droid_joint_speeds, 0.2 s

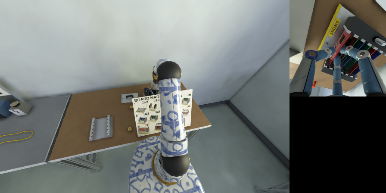R joints 7 41 -6 87 5 53 -10, 572 -103 942, -2 0 -100, 100 -8 -2, 14, tips 0 -15 146, 13 6 146, -15 6 145. Torso joints 574. Base. Camera 15 132 1595, 64 -16 -75, -24 -97 0

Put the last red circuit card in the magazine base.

[0.00, -0.03, 0.00, -0.01, 0.00, 0.03, 0.00, 0.84, 0.000, 0.000, 0.000, 0.000, 0.000, 0.000, 0.000, 0.000, 0.000, 0.000, 0.000, 0.000, 0.00]
